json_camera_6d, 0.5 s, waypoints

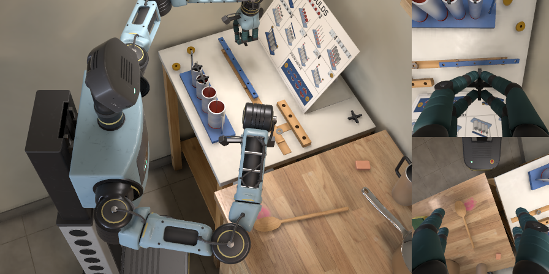R 124 69 1487, -1 53 85, -1 -85 53, 112, tips 19 -66 131, 19 66 131, -19 66 131, -19 -66 131. L 126 -335 1820, -9 50 86, -36 -82 44, 1, tips 18 7 131, 19 -10 131, -19 -10 131, -19 7 131. Base. Camera 1550, 0 -53 -85
{"right": {"position": [0.124, 0.069, 1.487], "rotation": [-1.000, 0.003, -0.008, -0.006, -0.847, 0.531], "gripper": 0.112, "thumb": [0.019, -0.066, 0.131], "index": [0.019, 0.066, 0.131], "middle": [-0.019, 0.066, 0.131], "ring": [-0.019, -0.066, 0.131]}, "left": {"position": [0.126, -0.335, 1.820], "rotation": [-0.929, 0.273, -0.248, -0.359, -0.825, 0.437], "gripper": 0.001, "thumb": [0.018, 0.007, 0.131], "index": [0.019, -0.010, 0.131], "middle": [-0.019, -0.010, 0.131], "ring": [-0.019, 0.007, 0.131]}, "base": [0.000, 0.000, 0.000]}

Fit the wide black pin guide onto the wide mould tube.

{"right": {"position": [0.124, 0.069, 1.487], "rotation": [-1.000, 0.003, -0.007, -0.007, -0.848, 0.530], "gripper": 0.112, "thumb": [0.019, -0.066, 0.131], "index": [0.019, 0.066, 0.131], "middle": [-0.019, 0.066, 0.131], "ring": [-0.019, -0.066, 0.131]}, "left": {"position": [0.097, -0.272, 1.775], "rotation": [-0.989, -0.147, 0.013, 0.136, -0.872, 0.471], "gripper": 0.000, "thumb": [0.018, 0.000, 0.128], "index": [0.019, 0.001, 0.126], "middle": [-0.019, -0.001, 0.127], "ring": [-0.019, -0.002, 0.127]}, "base": [0.000, 0.000, 0.000]}
